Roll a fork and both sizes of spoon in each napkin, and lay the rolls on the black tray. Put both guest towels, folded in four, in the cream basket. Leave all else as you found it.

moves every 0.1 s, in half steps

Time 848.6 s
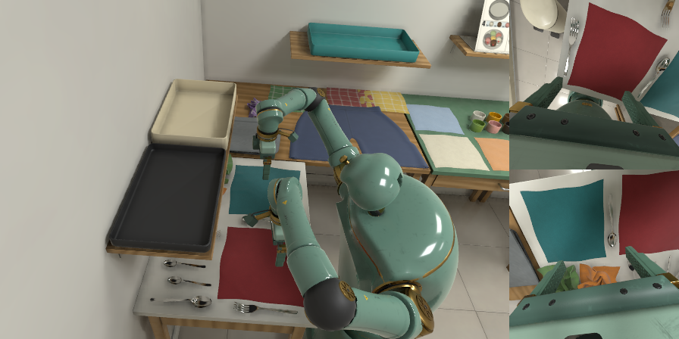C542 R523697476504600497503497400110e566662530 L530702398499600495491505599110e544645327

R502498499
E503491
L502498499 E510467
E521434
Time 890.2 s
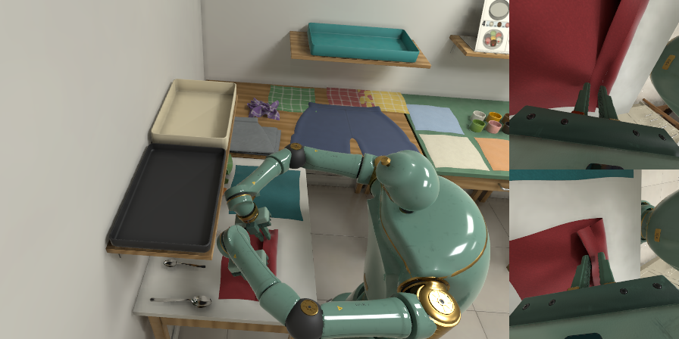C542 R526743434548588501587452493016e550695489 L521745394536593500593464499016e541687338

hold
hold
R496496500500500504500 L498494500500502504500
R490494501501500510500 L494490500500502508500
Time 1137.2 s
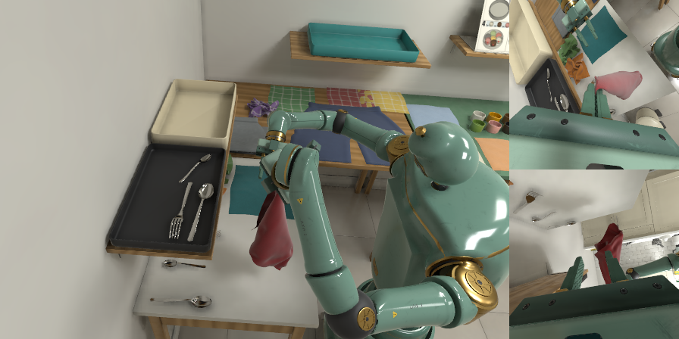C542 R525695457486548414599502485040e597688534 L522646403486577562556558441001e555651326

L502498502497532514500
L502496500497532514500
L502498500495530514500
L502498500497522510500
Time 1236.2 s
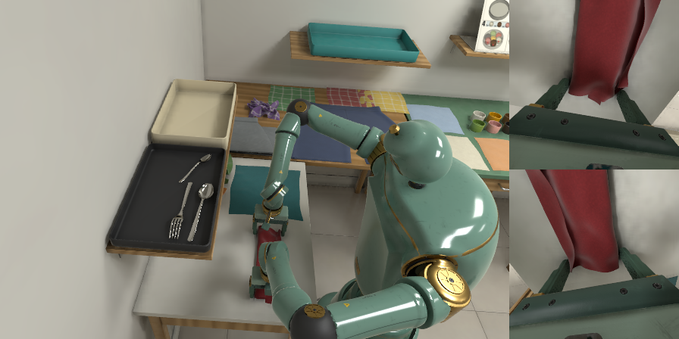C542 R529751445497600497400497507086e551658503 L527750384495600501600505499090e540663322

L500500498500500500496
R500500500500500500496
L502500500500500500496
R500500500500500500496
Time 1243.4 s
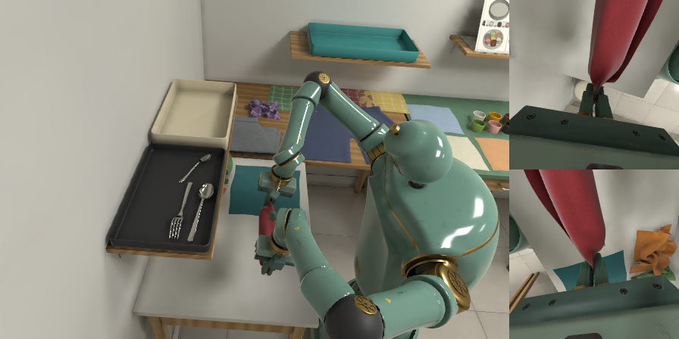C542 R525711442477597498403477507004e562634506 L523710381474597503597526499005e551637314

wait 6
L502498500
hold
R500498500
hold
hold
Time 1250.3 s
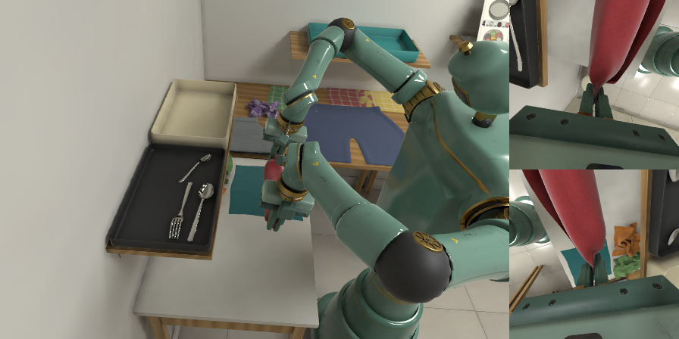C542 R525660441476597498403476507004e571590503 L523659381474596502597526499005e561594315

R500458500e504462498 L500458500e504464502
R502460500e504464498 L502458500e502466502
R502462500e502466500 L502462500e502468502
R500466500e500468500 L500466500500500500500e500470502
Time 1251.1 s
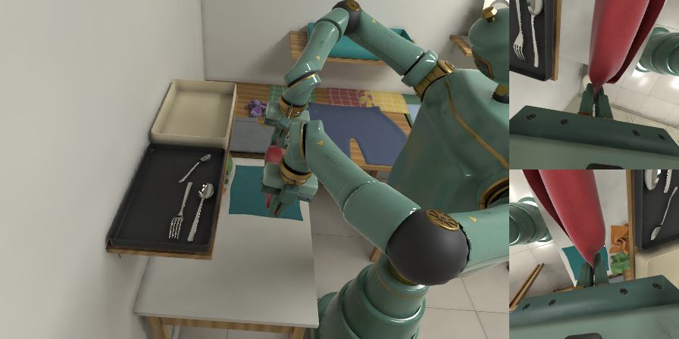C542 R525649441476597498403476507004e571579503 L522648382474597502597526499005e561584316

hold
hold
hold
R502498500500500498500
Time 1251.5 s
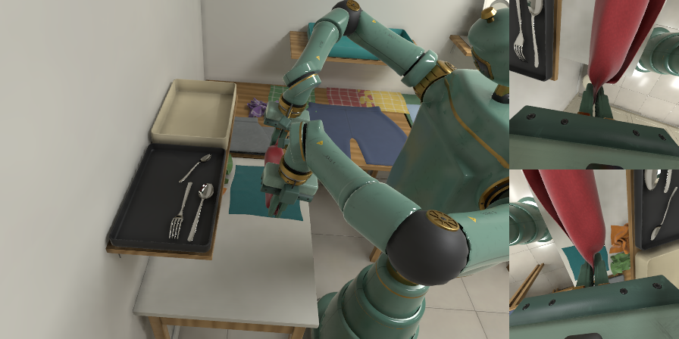C542 R525649441476597498403476507004e571579503 L523648382474597502597526499005e561584316

B501500500
R500498500500500500500 B505500500
B510500500
B514500500
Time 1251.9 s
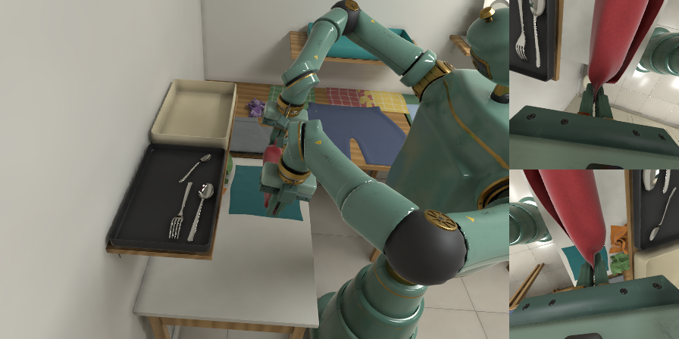C542 R524648442476597498403476507004e569579503 L522647382474596502596526499005e559584316

B518500500
B521500500
B523500500
B524500499
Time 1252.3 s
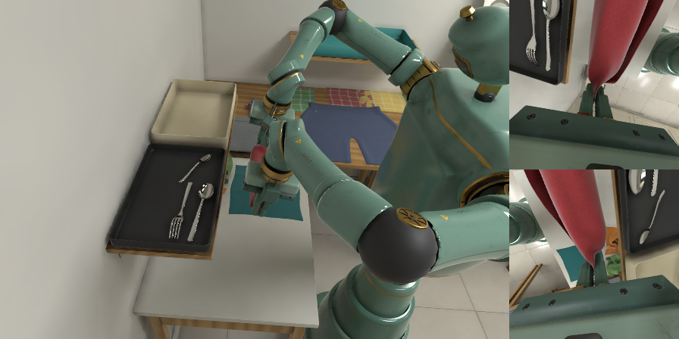C542 R515649442476597498403477507004e561579503 L513648382474597502597526499005e550584316

B525500499
B524500500
B522500500
B519500500
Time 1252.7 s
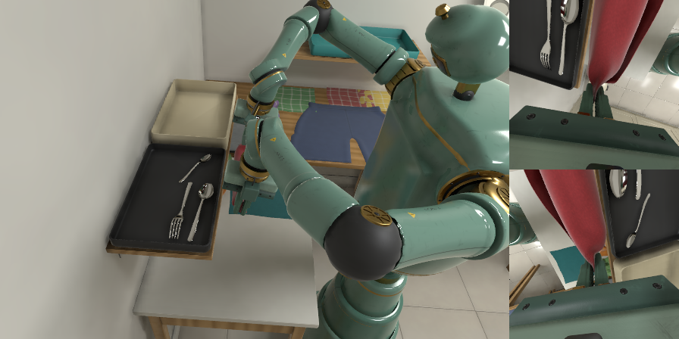C542 R505649443476597498403477507004e551579504 L503648383474597502597526499005e540584317

B515500500
B511500500
hold
R504498500
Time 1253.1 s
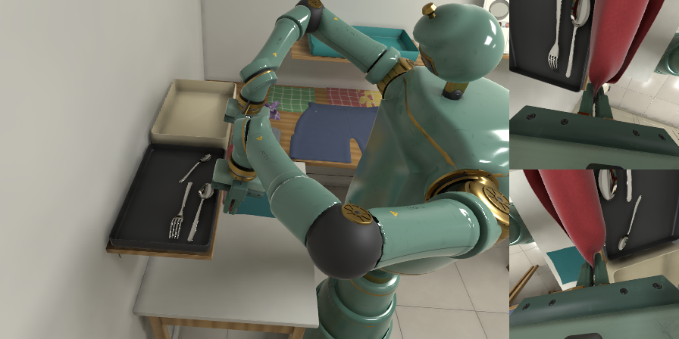C542 R499649443477597498403477507004e546579504 L497648383474597502597526498005e536584317

hold
hold
hold
hold
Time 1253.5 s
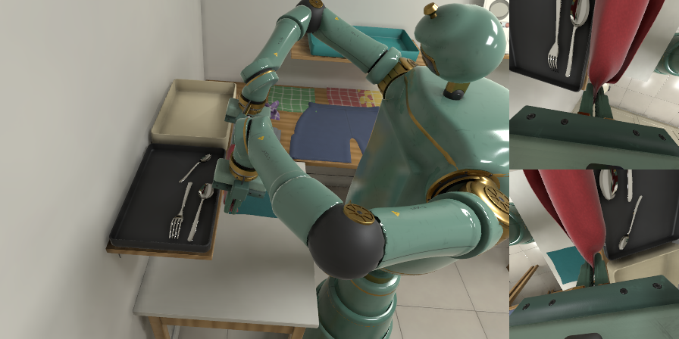C542 R500649443476597498403476507004e546579504 L497648383474597502597526498005e536584317

hold
hold
hold
hold
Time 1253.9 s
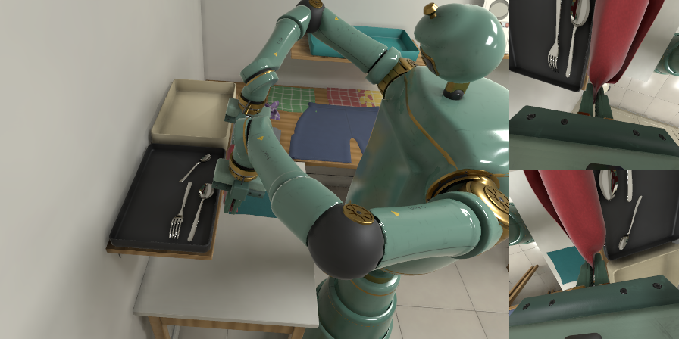C542 R500649443476597498403477507004e546579504 L497648383474597502597526498005e536584317

hold
hold
hold
R486498501500500502500 L486498501500500502500
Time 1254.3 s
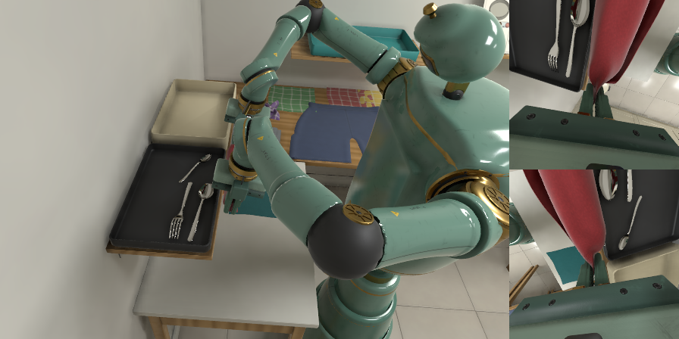C542 R499649443476597498403476507004e546579504 L497648383474597502597526498005e536584317

R466498500500500506500 L468500500500500506500
R442500502501500510500 L442502504501500510500
R424502505501500512500 L420502507501500514500
R414502505499500514500 L412500505501500514500
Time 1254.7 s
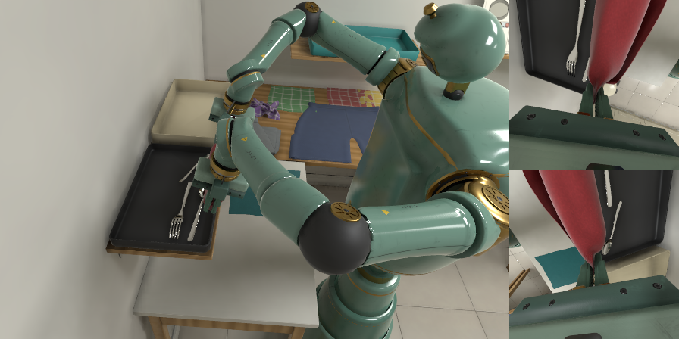C542 R486649443470595499405470507004e544581501 L483648384468595503595532499005e533587320

R412502505499500516500 L414502503501500514500
R410502504501498516500 L412502503501500516500
R408504502501498514500 L408502504503500516500
R410504502501500514500 L408504502501500514500
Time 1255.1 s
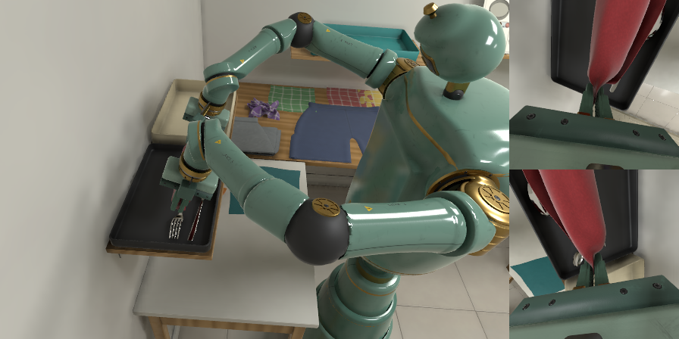C542 R467650444462592499408462507004e539586494 L464649384459591503591541499005e530593327

R412506503501500514500 L408506502501500514500
R414508505501500514500 L410508506501500514500
R416508505499500514500 L416508509501500514500
R426514505499500514500 L428516508501500514500
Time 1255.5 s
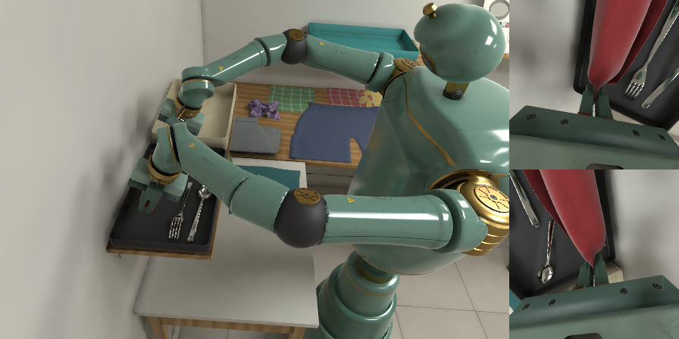C542 R449652445454589499411454507004e535593483 L446652385452588504588548499005e526600339

R440522506501500512500 L444524505501500514500
R452528505501500512500 L458530503501500512500
R462532502501500510500 L466530500501500510500
R478534499501500510500 L478530501501500510500
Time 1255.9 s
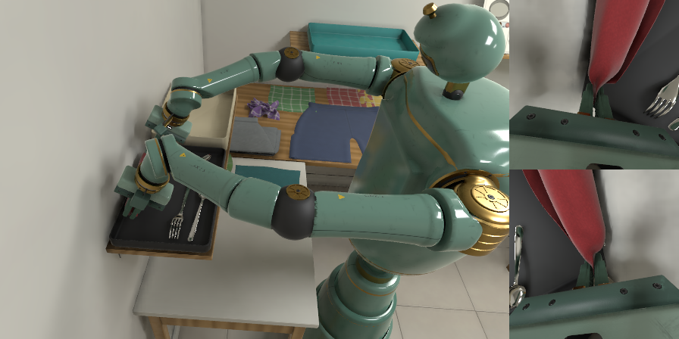C542 R439659446448586499414449507004e532602475 L437658386446584504584554499005e525606347

R490534499500500508500 L488532501500500508500e500516504
R500530500500500508500 L496530500500500508500e500508496
R504526500500500506500 L504528502500500506500
R510518501500500506500 L510520499500500506500
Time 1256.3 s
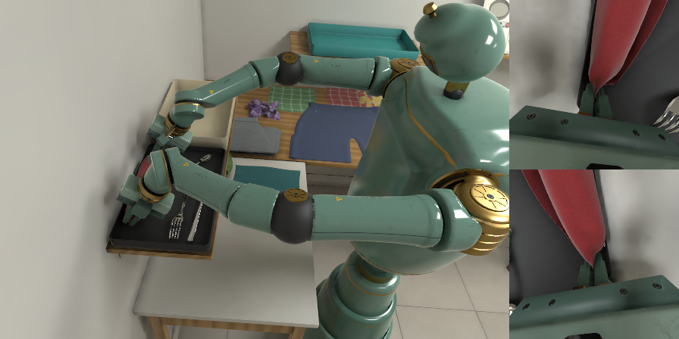C542 R439666446444583499417444507004e532606476 L437665386442582504582558499005e525609347

R514514501500500508500 L516512499500500508500
R516506501500500508500 L518504501500500508500
R518504499500500506500 L520502501500502506500
R516502499500500504500 L516502499
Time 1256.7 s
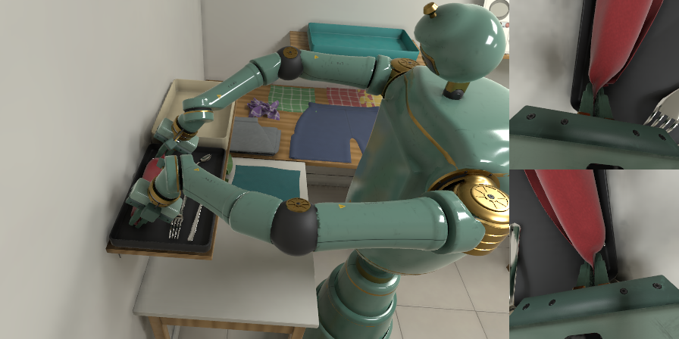C542 R442668446440580500420440506004e533604481 L440666386438578505578562499005e526608341

R514500497498500504500 L512500499502500502500
hold
L502498500500500502500
hold
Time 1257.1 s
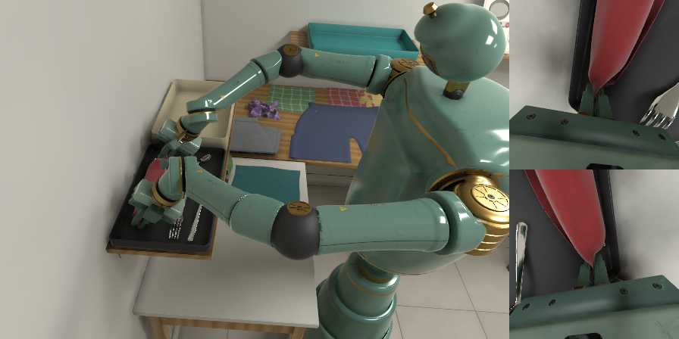C542 R443668446439579499421439507004e533604484 L441667386437578505578563499005e526608339

hold
hold
hold
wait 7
R502494500502500500524 L502496500500500500522
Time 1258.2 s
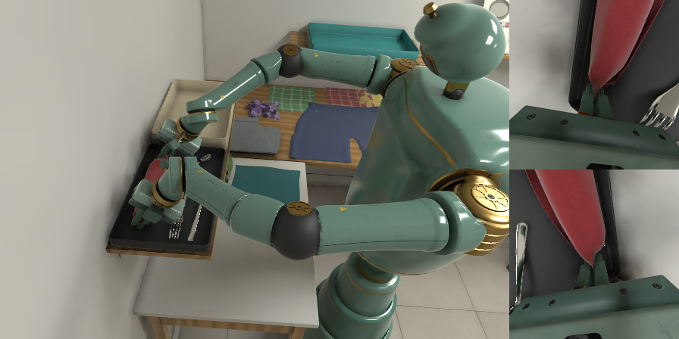C542 R443668446439579499421439507004e533604484 L441667386437578505578563499005e526608339

R502490500502500498500 L502494500500500498500
R504492500 L502490498
R500494500500500498500 L500494498500500498500
R498492500 L500494500500500498500
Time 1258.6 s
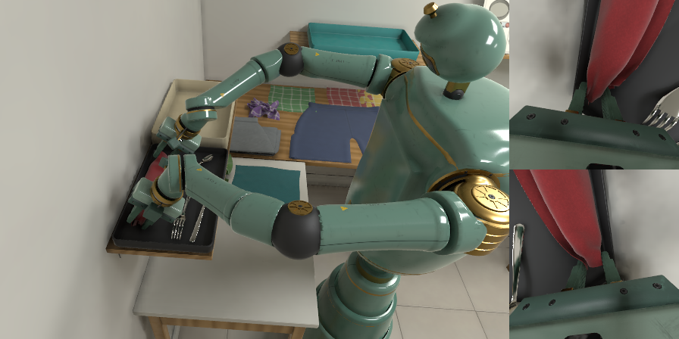C542 R444666446440580500420440506028e533603483 L441665386438578505578562499027e526607338

hold
hold
hold
hold
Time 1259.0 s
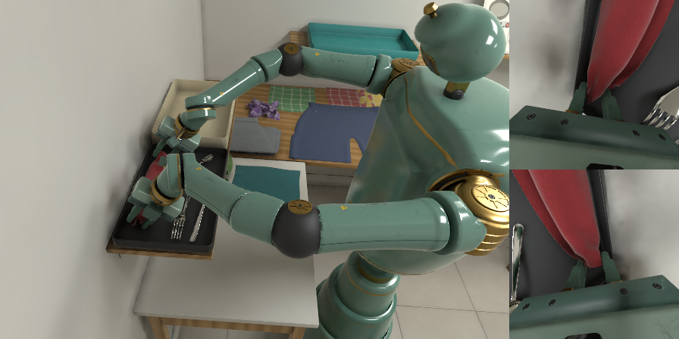C542 R443665446440580500420440506028e533602483 L441665386439579505579562499027e526607339

R502500504 L500498496
R503500510 L501498492
R503498516 L501498486
R503498518 L501500482
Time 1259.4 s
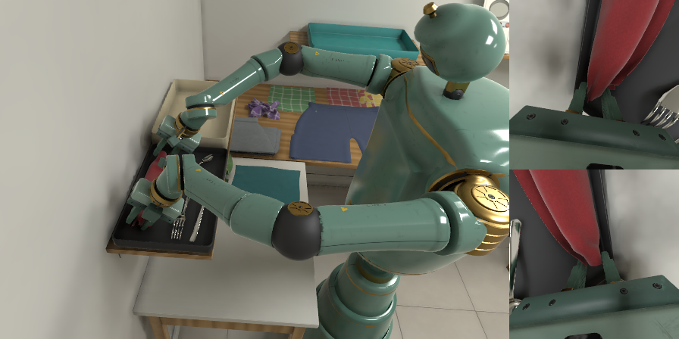C542 R444666447440580500420440506028e534602484 L441665385439579505579562499027e526607337

R501498520 L501498480
R501496518 L501498482
R501496516 L499496484
R501496512 L499498490
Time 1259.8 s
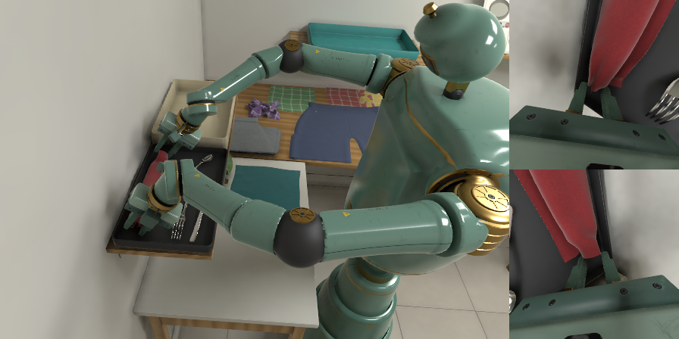C542 R444665451440580500420440506028e534602487 L441665380439579505579562499027e527607334

R500496506 L500498496
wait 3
L502498500
hold
hold
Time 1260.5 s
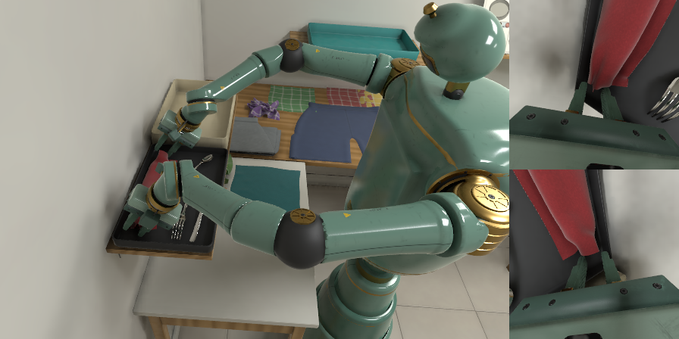C542 R444665452440580500420440506028e534602488 L441664380439579505579562499027e527607334

hold
hold
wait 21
R506490502500500498496 L506490500500500500496
R510482503 L512480497500500498500
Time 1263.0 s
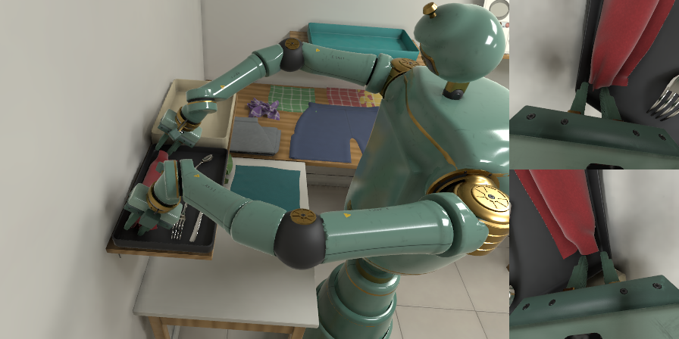C542 R444664452441581500420441506024e535601488 L441663380439579505579561499023e527606334

R518468501498500496500 L520466495500500496500
R528460496496500492500 L526456492500500492500
R535460484491500487500 L529456490505500488500
R540468469487498481500 L529462486509500483500
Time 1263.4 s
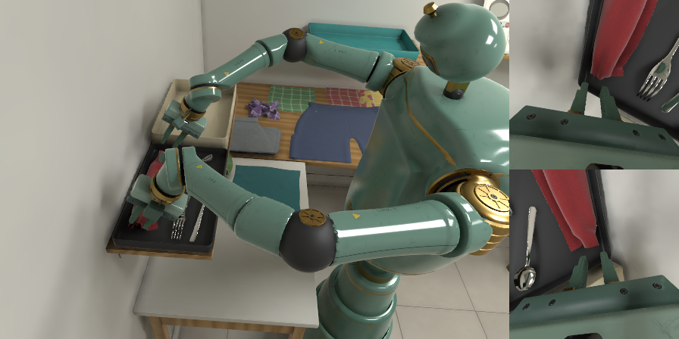C542 R450656450447584496416447509024e536596491 L447655378444583507583556501023e528601329

R543470455483498477500 L529466482513502477500
R547472445478498475500 L529468480514502475500
R548478437476498475500 L531472484516502475500
R550488429476498475500 L533480486516504475500
